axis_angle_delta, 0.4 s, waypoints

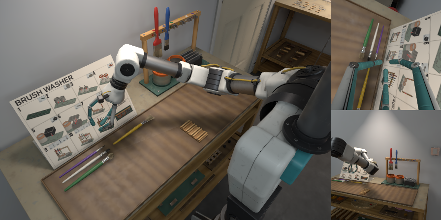R 591 122 116, 20 43 -88, 96 -26 9, 25, tips 0 -19 200, 17 9 200, -17 9 200. Base. Camera -30 386 851, 49 -50 -72, -70 -71 2

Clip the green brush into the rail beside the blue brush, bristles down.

position: -8.0 14.6 -6.6; rotation: -0.86 0.27 0.44 31.2; gripper: 2.6; index: 0.0 0.0 0.0; middle: 0.0 0.0 0.0
base: 0.0 0.0 0.0
